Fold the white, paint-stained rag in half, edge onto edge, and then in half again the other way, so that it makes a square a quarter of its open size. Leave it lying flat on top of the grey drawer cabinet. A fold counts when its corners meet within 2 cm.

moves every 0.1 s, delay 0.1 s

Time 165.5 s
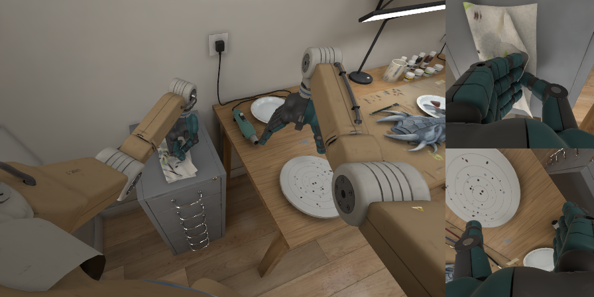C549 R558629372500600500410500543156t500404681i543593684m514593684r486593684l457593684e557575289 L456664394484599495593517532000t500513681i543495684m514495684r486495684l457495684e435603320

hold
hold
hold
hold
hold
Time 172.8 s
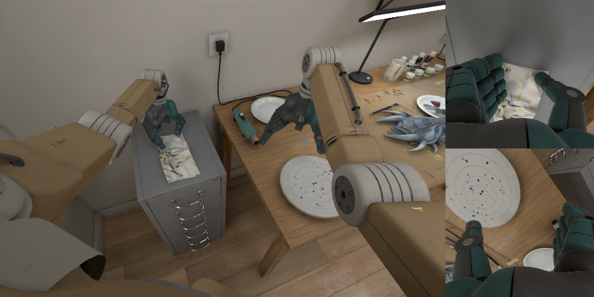C549 R558629372500600500410500543156t500404681i543593684m514593684r486593684l457593684e557575289 L439666415499600500586501551062t500545680i543458684m514458684r486458684l457458684e430586333

hold
L500500496
Lt500501500
L500501496
Lt500502500
hold
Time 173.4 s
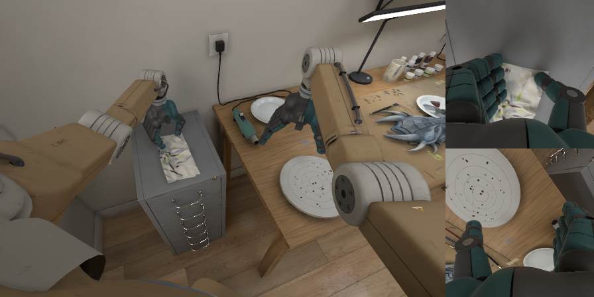C549 R558629372500600500410500543156t500404681i543593684m514593684r486593684l457593684e557575289 L439666416499600500586501550062t500545680i543458684m514458684r486458684l457458684e430586333

R500498497
hold
hold
hold
hold
L500501496t500503500l500500499
hold
hold
Lt500503501
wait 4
Lt500502501
L501502496m500500499
hold
hold
Lm500499500
L500502495500500500500m500500501
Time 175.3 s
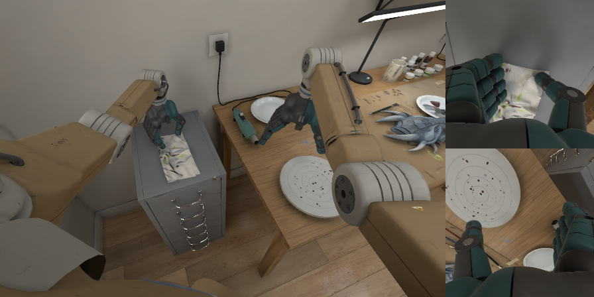C549 R558629372500600500410500543156t500404681i543593684m514593684r486593684l457593684e557574289 L439666416499600500586500550062t500545680i543458683m514458683r486458683l457458683e430585334

Lm500500501
Lm500500501
Lm500499500
hold
